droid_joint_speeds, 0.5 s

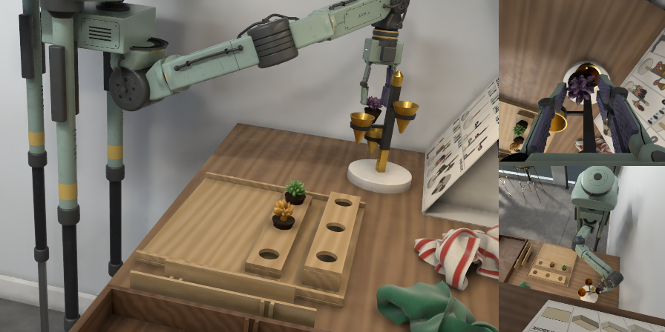R joints 15 115 -88 65 108 -107 121, 789 187 190, 2 -10 -99, 93 36 -2, 46. Torso joints 620. Base. Camera 771 -1388 619, -17 91 -39, 97 22 9

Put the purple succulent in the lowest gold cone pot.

[-0.04, -0.03, -0.03, -0.11, -0.06, 0.00, -0.08, 0.64, 0.000, 0.000, 0.000, 0.000]
